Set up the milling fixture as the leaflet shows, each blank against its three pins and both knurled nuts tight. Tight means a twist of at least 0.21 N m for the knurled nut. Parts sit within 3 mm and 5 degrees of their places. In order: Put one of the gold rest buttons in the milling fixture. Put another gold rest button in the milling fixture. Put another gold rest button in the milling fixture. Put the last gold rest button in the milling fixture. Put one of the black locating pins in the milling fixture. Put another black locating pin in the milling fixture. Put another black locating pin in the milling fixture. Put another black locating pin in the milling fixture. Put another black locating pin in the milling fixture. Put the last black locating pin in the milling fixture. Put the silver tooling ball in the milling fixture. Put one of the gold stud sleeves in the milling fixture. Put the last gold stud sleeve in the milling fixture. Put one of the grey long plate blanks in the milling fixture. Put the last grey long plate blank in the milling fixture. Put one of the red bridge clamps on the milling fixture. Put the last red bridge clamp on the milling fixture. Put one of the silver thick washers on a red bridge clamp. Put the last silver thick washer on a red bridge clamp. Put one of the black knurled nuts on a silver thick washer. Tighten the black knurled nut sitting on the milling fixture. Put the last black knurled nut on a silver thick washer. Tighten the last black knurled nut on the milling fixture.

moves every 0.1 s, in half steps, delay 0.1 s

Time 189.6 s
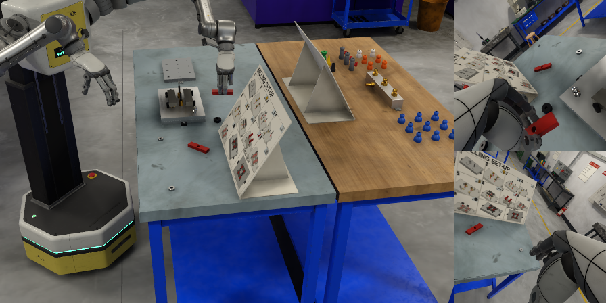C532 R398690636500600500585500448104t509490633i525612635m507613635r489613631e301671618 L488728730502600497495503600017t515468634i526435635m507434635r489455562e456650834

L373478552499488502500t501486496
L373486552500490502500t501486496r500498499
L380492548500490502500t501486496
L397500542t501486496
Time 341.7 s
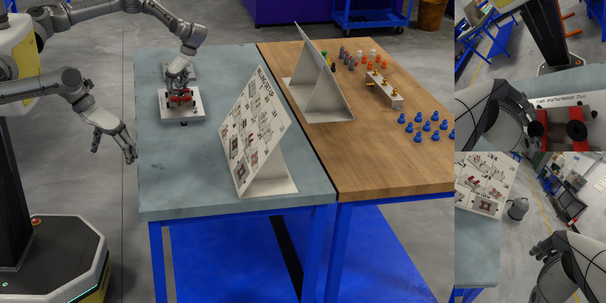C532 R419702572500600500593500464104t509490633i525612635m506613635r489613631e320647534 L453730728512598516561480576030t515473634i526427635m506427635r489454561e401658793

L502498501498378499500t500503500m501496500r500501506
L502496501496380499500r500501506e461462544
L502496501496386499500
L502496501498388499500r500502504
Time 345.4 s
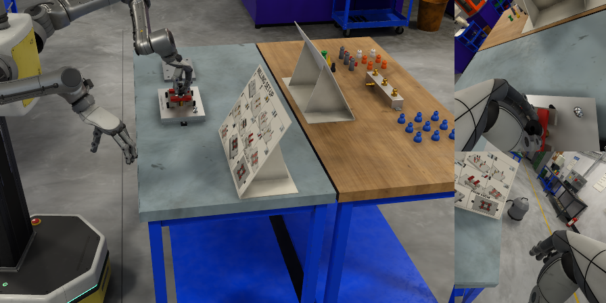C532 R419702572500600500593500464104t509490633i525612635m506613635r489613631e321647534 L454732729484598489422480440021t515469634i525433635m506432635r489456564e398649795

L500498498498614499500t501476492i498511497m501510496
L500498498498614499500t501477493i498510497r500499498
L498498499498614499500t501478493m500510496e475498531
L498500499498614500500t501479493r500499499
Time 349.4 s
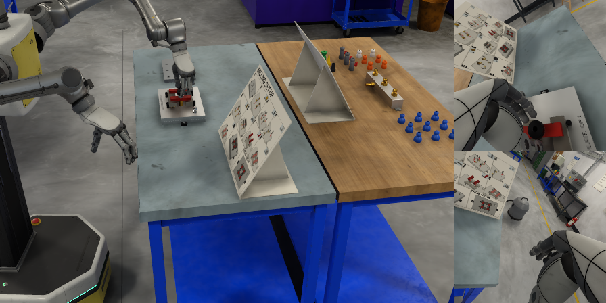C532 R419702572500600500593500464104t509490633i525612635m506613635r489613631e321647534 L454730728485598514433480571037t514476634i525423635m506423635r489457571e390643803

L499500504500394498500
L499500506501388498500
L499498506501386498500e527502467
L499498504501388498500
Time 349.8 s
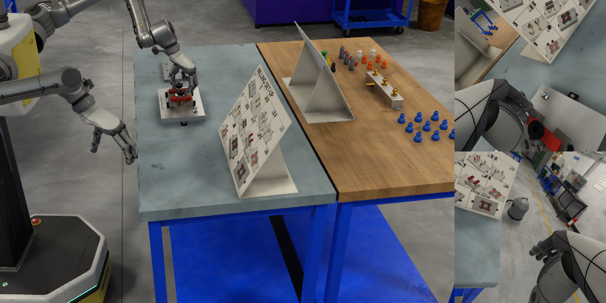C532 R419702572500600500593500464104t509490633i525612635m506613635r489613631e321647534 L454730729480598500402480503037t514476634i525423635m506423635r489457571e393645801

L497498505502388500500
L495498505502388500500e539496439
L495498505502386501500
L495500503502386501500
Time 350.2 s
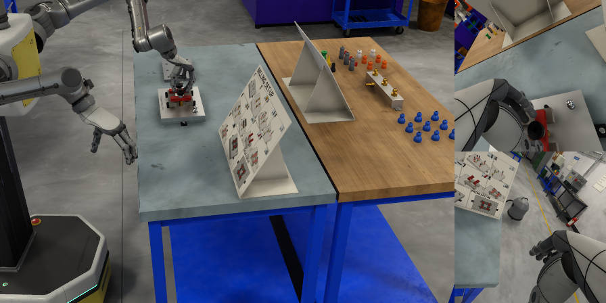C532 R419702572500600500593500464104t509490633i525612635m506613635r489613631e321647534 L454730729487598485431480431037t514476634i525423635m506423635r489457571e400644790

L492508502502388501500e534508438
L492512502504406501500e528508446
L494506501504446501500
L497500503502482501500
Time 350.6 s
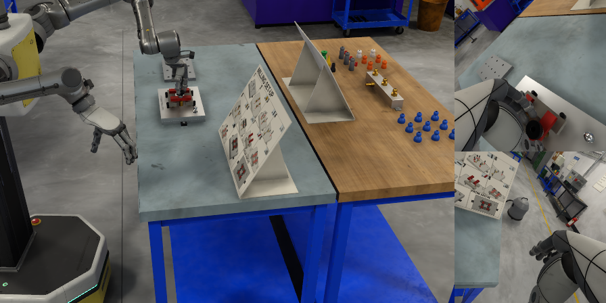C532 R419702572500600500593500464104t509490633i525612635m506613635r489613631e321647534 L453732729499598480495480402037t514476634i525423635m506423635r489457571e405646781

hold
hold
Lm501499500
Lt500499500i500501500m501500500
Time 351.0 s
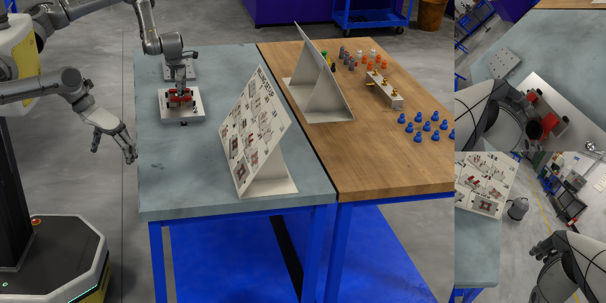C532 R419702572500600500593500464104t509490633i525612635m506613635r489613631e321647534 L453732729499598481498481402036t514476634i525423635m506423635r489457571e405646781

Lt501496500i500505500m500504500
Lt501492500m500507500
Lt502491500i500505500
Lt500501500i500505500m500504500
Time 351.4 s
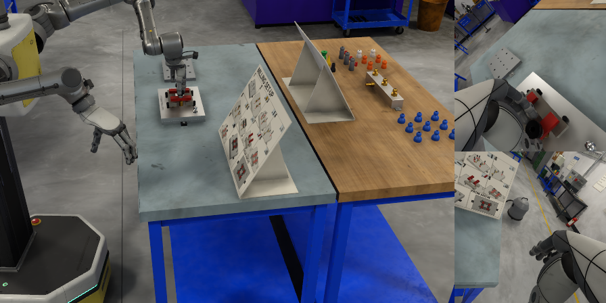C532 R419702572500600500593500464104t509490633i525612635m506613635r489613631e321647534 L453732729499598481498481402028t515472634i525428635m507428635r489457571e405646781

Lt500499500i500503500
Lt501488497i499504499m500504499r500500499
Lt503473492i499510497m499510496r500500497
L498498500500504500500t504462485i498516494m499515493
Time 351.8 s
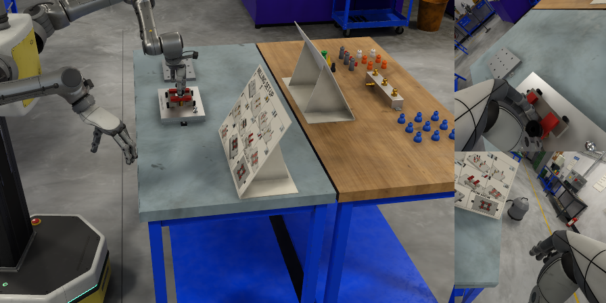C532 R419702572500600500593500464104t509490633i525612635m506613635r489613631e321647534 L453732729499598481498481402022t515470634i525432635m507431635r489457570e405646781

L500498502500538500500t504464485r500500497
L503500503500582498500t504465486i497517494m500516493r500500497
L503500503498608499500t503467486i497516494r500500497e475496549
L502500501498614500500t503468488i498515495m500515494r500500497
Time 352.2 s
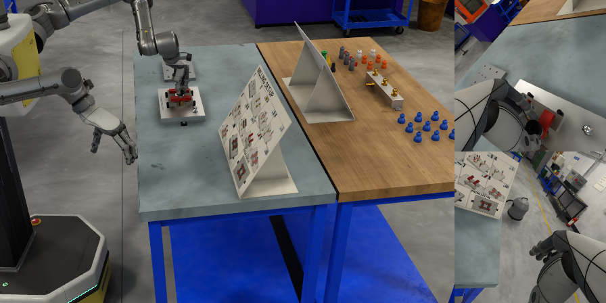C532 R419702572500600500593500464104t509490633i525612635m506613635r489613631e321647534 L453732729490598483452481414020t515469634i525433635m507432634r489457566e402645787

L502500500500616500500t503471489i498513496m499513495r500499497
L502500500498616499500t502473490i498512496m499512495r500499497e465508560
L501500498498616499500t502475492i498510497m499511496r500499497
L500500498498616499500t502477493i499509497m500510497r500499498
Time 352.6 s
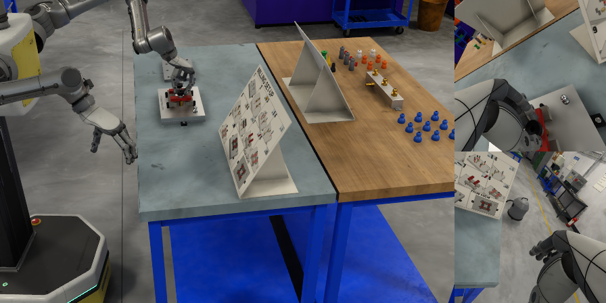C532 R419702572500600500593500464104t509490633i525612635m506613635r489613631e321647534 L454732728481598496405480478021t515469634i525433635m507432635r489456562e395646798

L498500499498616499500t502478493m500509497r500499498e472500536
L498500499496616499500t501479493i499508497r500499499
L498500499496610499500t501479494r500498499
L498500499498602499500t502477493i498509497
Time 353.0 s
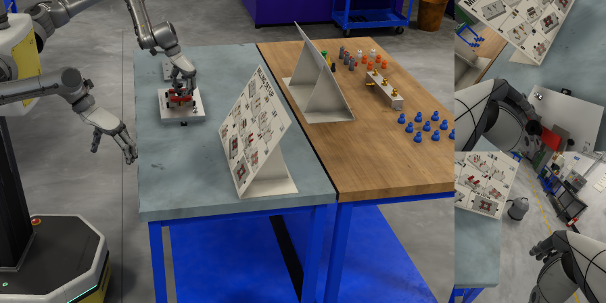C532 R419702572500600500593500464104t509490633i525612635m506613635r489613631e321647534 L453732728484598511419480555021t515469634i526432635m507431635r489454560e391645803

L496498499498596500500t502474492i498510497m499511496
L496500499498596500500t502474491i498511497m499511495e515532494
L496500499498598500500t502474491
L496500501498604500500t502475491
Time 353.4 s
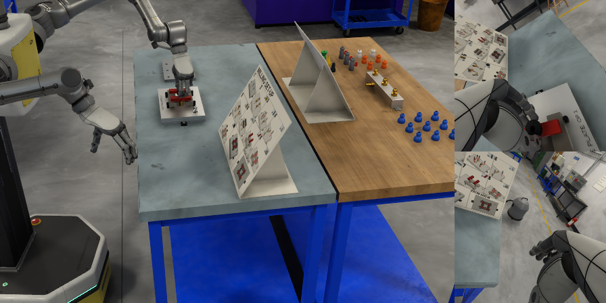C532 R419702572500600500593500464104t509490633i525612635m506613635r489613631e321647534 L453732728495598519474481595020t515469634i526432635m506432635r489453560e393649802

L494500499500612502500t501476492
L494500501500616502500t501476492
L494500501500616502500t501477492m500511496e541536447
L493500504500616502500t501477492i498511496
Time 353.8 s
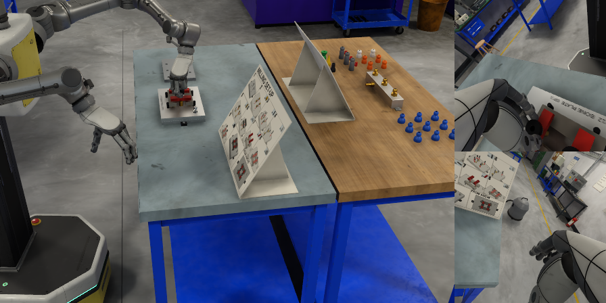C532 R419702572500600500593500464104t509490633i525612635m506613635r489613631e321647534 L453732728511598516551481584020t515468634i526432635m506432635r489453560e400658795

L493500504500616502500t501477492m500510496e537520440
L495500503500616502500t501478493e531512441
L495500505502616500500t501477493e529496441
L495500505502616500500t501476492m500511496
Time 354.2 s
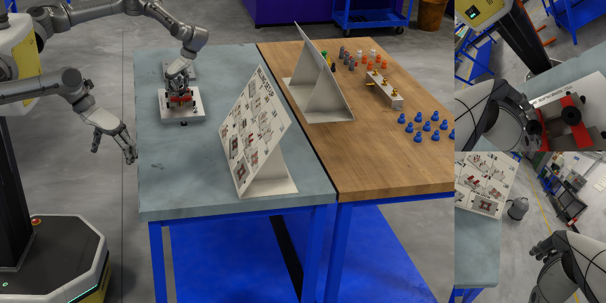C532 R419702572500600500593500464104t509490633i525612635m506613635r489613631e321647534 L453732729519598502596480518020t515469634i526432635m506432635r489453560e406660785

L497500505502608501500t501476492e517502461
L497500505502568501500t501475492
L497500503502528500500t501475492
Lt501476492
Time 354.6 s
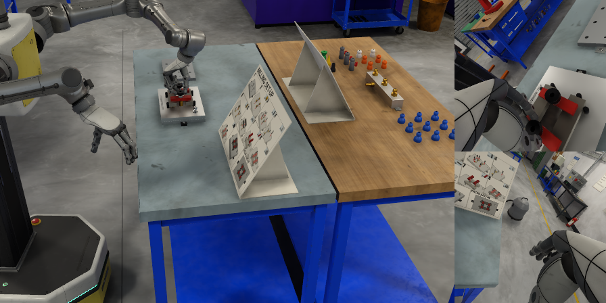C532 R419702572500600500593500464104t509490633i525612635m506613635r489613631e321647534 L453732729518598493593481468020t515469634i526432635m506432635r489453560e408660781

Lt501476492
L496500501500498500500t500482495i498508498m500507497
L496500501500494500500t500494498i499503499m500503499
L496498501500482500500t500501500i500499500m500499500
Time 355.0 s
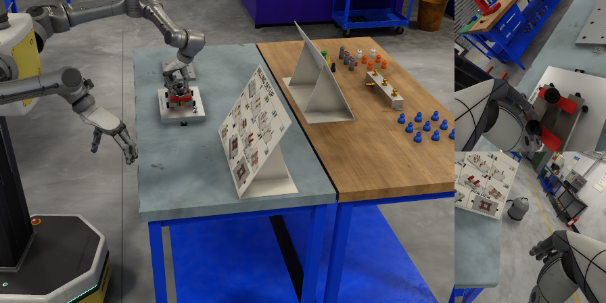C532 R419702572500600500593500464104t509490633i525612635m506613635r489613631e321647534 L453732729518598494593481469021t515469634i526432635m506432635r489453560e408660781

L496492499500446500500
L498486499500410500500i500499500m500499500e493490514
L500488498500390500500t500500499i500499500m500499500e486486526
L500492498498386500500t500502500i500497500m500497500e484492535
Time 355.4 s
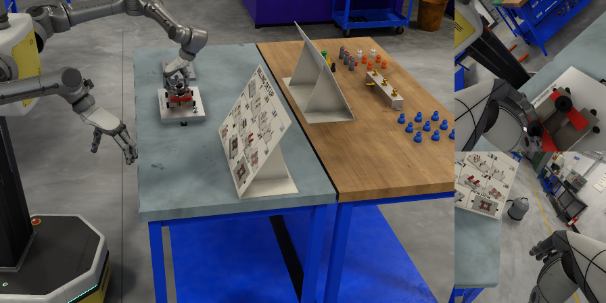C532 R419702572500600500593500464104t509490633i525612635m506613635r489613631e321647534 L453730728519598505595480523024t515470634i526430635m506430635r489453560e406658784

L500498498498386500500t499506500i500493500m500493500r500502503e476494545
L502498500498386500500r500503507
L502498500498386499500m501495500r500503507e465480552
L502496500498386499500t500501500r500501506
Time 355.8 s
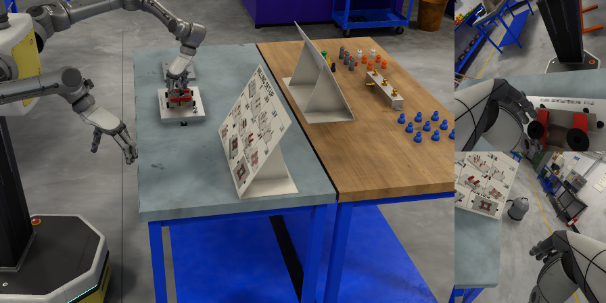C532 R419702572500600500593500464104t509490633i525612635m506613635r489613631e320647534 L453731728509598518548480585036t514476634i526424635m506423635r489456566e400655794

L502496501498386499500r500500504e463462542
L504496501498388499500r500500503
L502498501497392497500e471446517
L502498501497398497500r500500501e476438504
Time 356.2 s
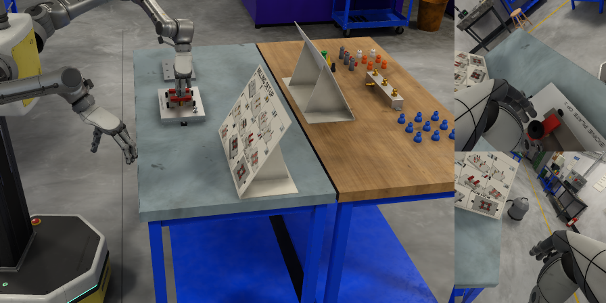C532 R419702572500600500593500464104t509490633i525612635m506613635r489613631e321647534 L454730728493598520472479594037t514476634i526423635m507423635r489456570e393645800

L501496504497402497500
L499498504498406499500e490490509
L499498504498404499500e496526517
L501500506500396498500
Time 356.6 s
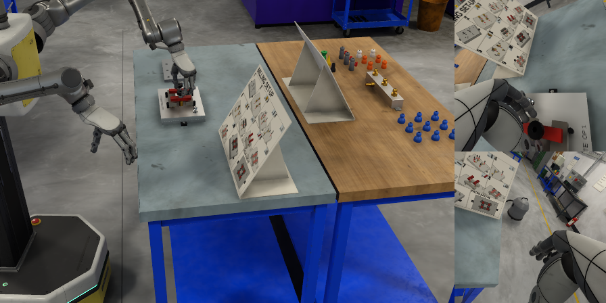C532 R419702572500600500593500464104t509490633i525612635m506613635r489613631e321647534 L453730728483598510418480553037t514476634i526423635m507423635r489456571e391641802

L501500506500390498500
L499498504501388498500
L497498505501388498500
L497498505502388500500e537498448
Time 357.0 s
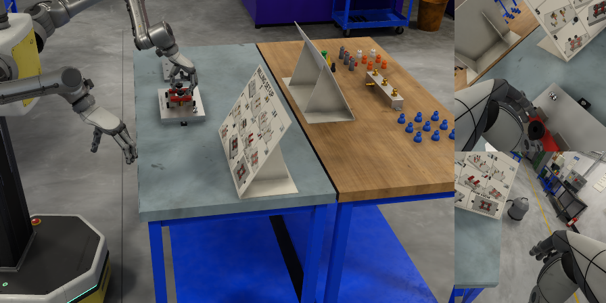C532 R419702572500600500593500464104t509490633i525612635m506613635r489613631e321647534 L454730729481598495405480477037t514476634i526423635m507423635r489456571e394644799

L495498505502386500500
L495496505502386501500e538494435
L495502503502388501500
L495508503502388501500e535504434
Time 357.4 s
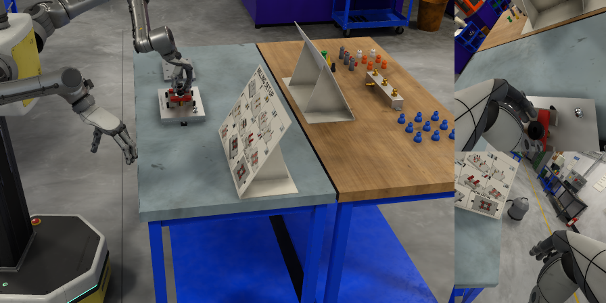C532 R419702572500600500593500464104t509490633i525612635m506613635r489613631e321647534 L454730729491598482452480415037t514476634i526423635m507423635r489456571e401644787

L492512502502404501500
L494506501502446501500
hold
Lm500499501
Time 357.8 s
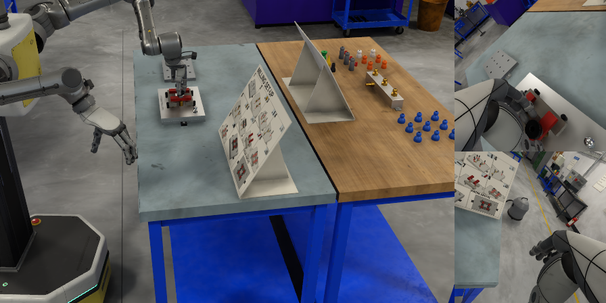C532 R419702572500600500593500464104t509490633i525612635m506613635r489613631e321647534 L453732729499598480493480402036t514476634i526423635m507423635r489456571e405644781

hold
hold
Lt500499500m500501500
Lt501496500i500504500m500504500
Lt501492500i500507500m500508500
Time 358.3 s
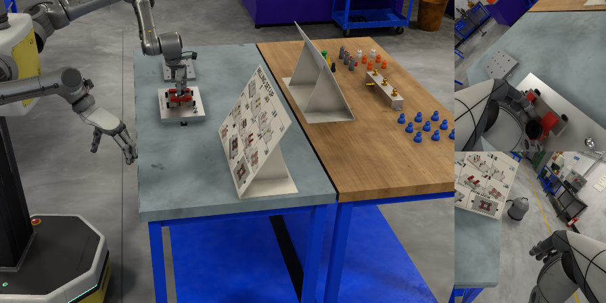C532 R419702572500600500593500464104t509490633i525612635m506613635r489613631e321647534 L453732729498598481493481402034t514475634i526424635m507425635r489456571e405644781

Lt502490500i500510500m500510500
Lt501496500i500509500m500505500
Lt500502499i500504500m500500499
Lt501489497i499503499m499506497
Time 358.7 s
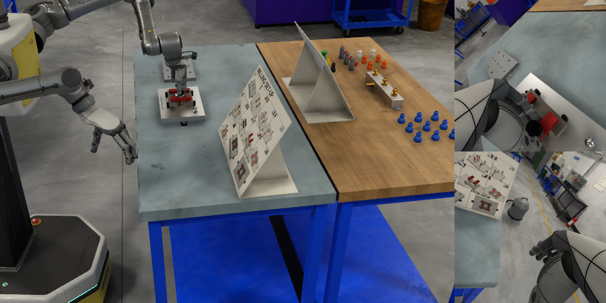C532 R419702572500600500593500464104t509490633i525612635m506613635r489613631e321647534 L453732729498598481493481402025t515473634i526432636m507430635r489456571e405644781

Lt503474492i498509496m499513495r500500497
L498498500500502500500t504468489i498512495m499515494
L500498502500538500500t503473491i498511496m500512495r500500497
L502498501500584498500t503473491m500513495r500500497
L502498501498610499500t503472490i498512496m499514494r500500497e475500549
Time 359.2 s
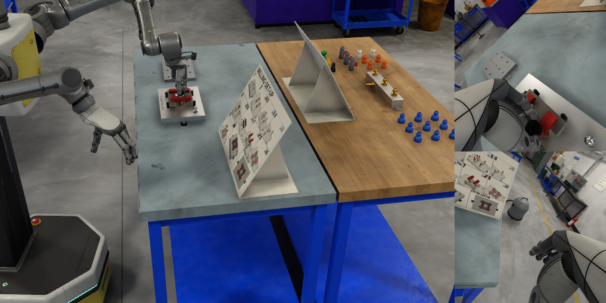C532 R419702572500600500593500464104t509490633i525612635m506613635r489613631e321647534 L453732729495598482475481405021t515469634i526433635m507432635r489456568e403645784

L502500500498618499500t503468488i498514495m499516493r500500497
L502500500500618498500t504465485i497515494m499517492r500499497e467506560
L501500498500618498500t504464485i497516494r500499497
L501500498498618500500t504464485r500499497e466506554
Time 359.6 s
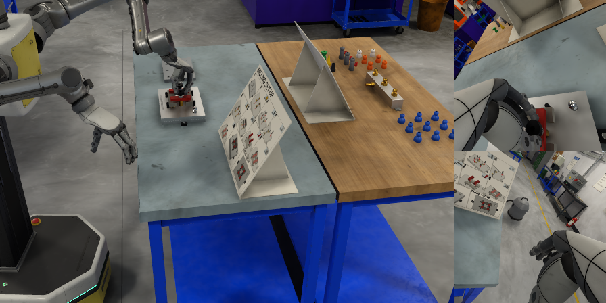C532 R419702572500600500593500464104t509490633i525612635m506613635r489613631e321647534 L454732729483598492413481455020t515469634i526433635m506432635r489455564e397645796

L500500498498618500500t504465485
L497500497496616499500t503465485r500499498e475494531
L497500497496614499500t503465485
L497500497498608499500t503465486r500499499
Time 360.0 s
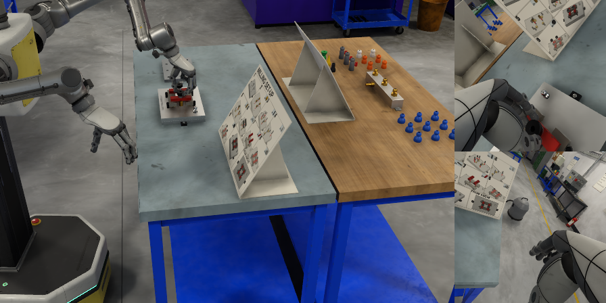C532 R419702572500600500593500464104t509490633i525612635m506613635r489613631e321647534 L453732728482598508409480536020t515469634i526433635m506432635r489454561e391644802

L496500499498600499500t503465486
L496500499498598500500t503465486
L496500499498600500500t503465486e520540491
L494500499498606500500t503465486
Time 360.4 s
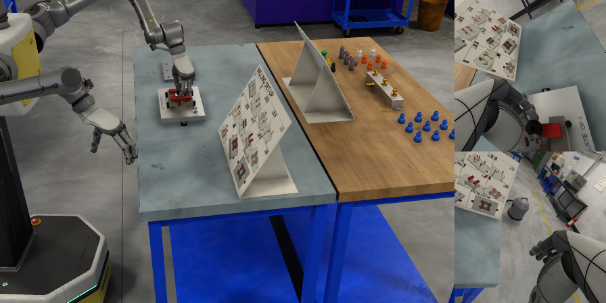C532 R419702572500600500593500464104t509490633i525612635m506613635r489613631e321647534 L453732728492598518457480588019t515469634i526433635m506433635r489454560e393646801

L494500501499612502500t503465486
L494500501500616502500t503465486e541552459
L492502502500618502500t503466486
L492502502500618502500t503466486e542534442
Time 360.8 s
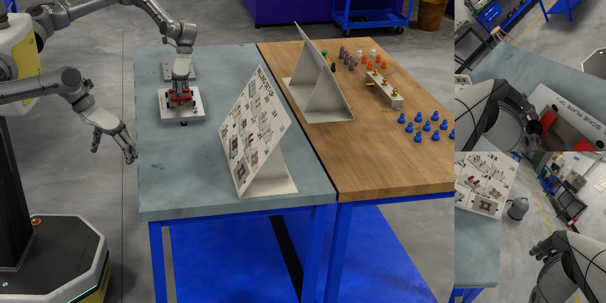C532 R419702572500600500593500464104t509490633i525612635m506613635r489613631e321647534 L453732728508598518534480592019t516468634i526432635m506432635r489454560e399656796

L493502504500620502500t502466486i496518493e542526436
L492502508502620501500t502467486i497519493m500514494e535518440
L492504510502620501500t502467486i497520492e531516443
L495504512503618503500t502468487i498521492e523512451
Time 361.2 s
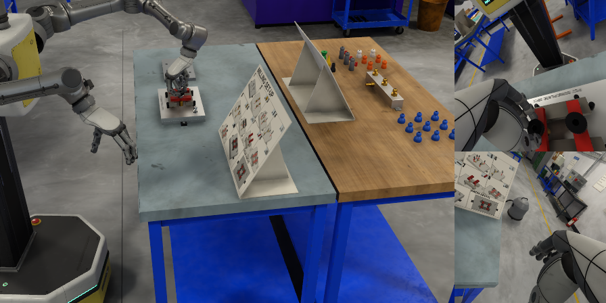C532 R419702571500600500593500464104t509490633i525612635m506613635r489613631e321647534 L453732728520598505592480534016t516465633i525430635m506435635r489454560e406659785

L495506514503618503500t502474489i497520493m500516491e519512460
L497506513505612503500t502473489e513508470
L498506511505572503500t502474489i497521493
L498506511505530503500t502474489
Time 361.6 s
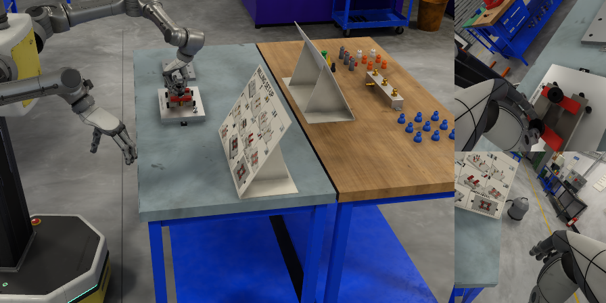C532 R419702571500600500593500464104t509490633i525612635m506613635r489613631e321647534 L453731727519598490588479458010t517458631i525429636m506436636r489454560e408659780

Lt502476490i497524492m499517490
L499508513503502503500t502478491i497523492m499516490
Lt501484494i498517495m500512493
L500508510502496501500t501493498i500504499m501502500
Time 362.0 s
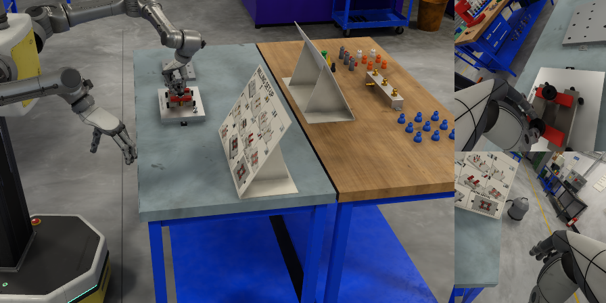C532 R419702572500600500593500464104t509490633i525612635m506613635r489613631e321647534 L452731728518598489586480453008t517460632i525431636m504439634r489454560e408659780

L502508510502490501500t500499499i500498500m501496502
Li500497500
L500508510502488501500t500500499m501496501
L500500508502454501500i500498500
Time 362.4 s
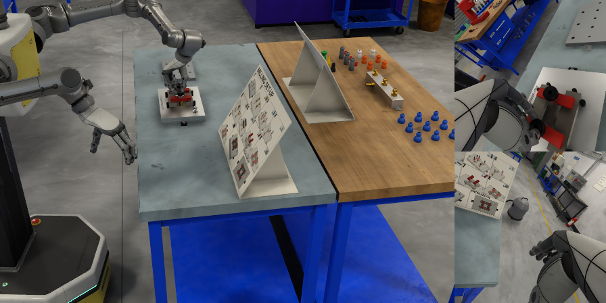C532 R419702571500600500593500464104t509490633i525612635m506613635r489613631e321648534 L452731728518598490588480457012t517460631i525428636m505437636r489454560e408659780

L499494506502414501500t500502500i500497500m501495501e494496510
L499494504500392502500t499508501i500494500m501490500r500501503
L498496500500388502500t497514502i500493499m501485498r500502506
L498504499500386500500i500496500m501488498r500503507e482498537
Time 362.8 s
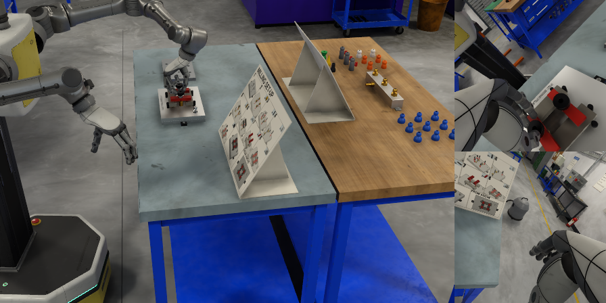C532 R419702572500600500593500465104t509490633i525612635m506613635r489613631e321647534 L453731729519598502597481515024t516466632i525423636m506428636r489454562e406659785

L499510496500394500500t499507502i501500500m501496499r500502507
L498506499498432500500i500503500m500502500r500501505
L499502502
L499500502498494500500m500502500
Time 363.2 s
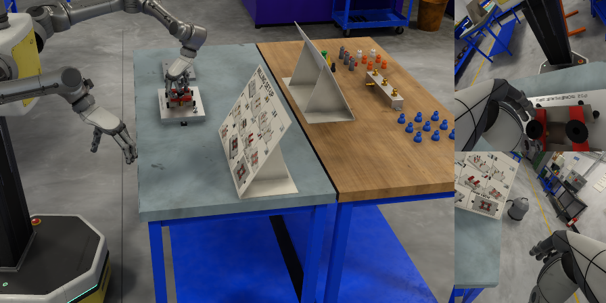C532 R419702572500600500593500464104t509490633i525612635m506613635r489613631e320647534 L453732728514598513572481567038t514476634i526422635m507421635r489457570e403658791

Lr500500501
hold
hold
hold
L497498503
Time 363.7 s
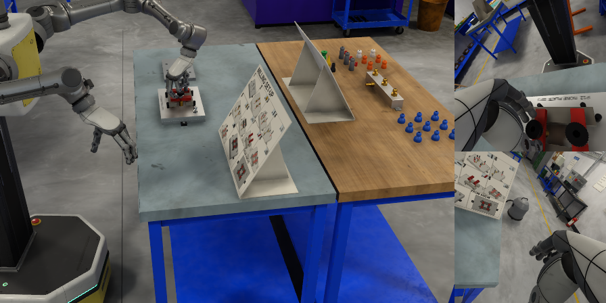C532 R419702572500600500593500464104t509490633i525612635m506613635r489613631e321647534 L453732728514598513571481568036t514476634i525423635m507422635r489457571e403659791

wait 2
L496500501t500499500i500502500m500501500
Lt501495500i500505500m500504500
L497498503t501492500i500508500m500508500
Lt502490500i500510500m500510500
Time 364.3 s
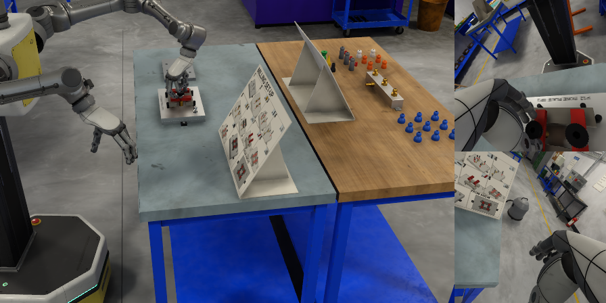C532 R419702572500600500593500464104t509490633i525612635m506613635r489613631e321647534 L453732728514598513571481568029t515472634i525428635m507426635r489457571e402659791

Lt500502500i500505500m500510500
Li500501500m500504501
Lt501485496i499506498m499504498r500499499
Lt503470491i498513495m499510494r500500497
